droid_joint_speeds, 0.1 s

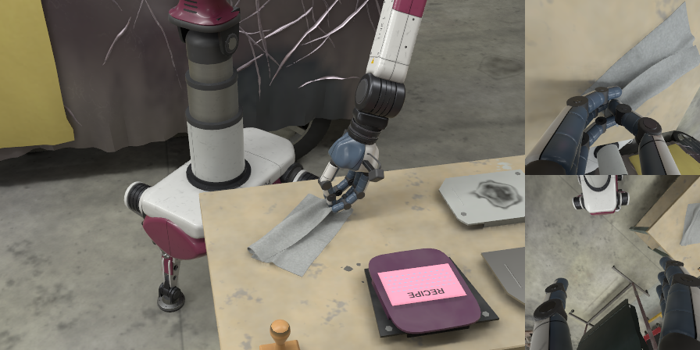R joints 148 -8 53 69 -21 -85 -37, 454 78 444, 0 0 -100, 0 100 0, 126, tips 0 -75 145, 23 74 147, 0 74 147, -23 74 147. L joints 169 65 -46 106 152 21 -80, 328 556 37, 25 -21 -94, 73 -59 33, 0, tips 0 3 145, 23 3 144, 0 -12 150, -23 3 144. Torso joints 271. Camera 1199 1019 800, -66 -48 -58, -58 82 -2

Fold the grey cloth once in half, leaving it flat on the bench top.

[-0.01, -0.01, 0.00, -0.01, 0.00, 0.00, 0.00, 0.00, 0.000, 0.000, 0.000, 0.000, 0.000, 0.000, 0.000, 0.000, 0.000, 0.000, 0.000, 0.000, -0.01, 0.08, -0.03, -0.03, -0.03, -0.03, -0.02, 1.00, 0.000, 0.000, 0.000, 0.000, 0.000, 0.000, 0.000, 0.000, 0.000, 0.000, 0.000, 0.000, 0.000]
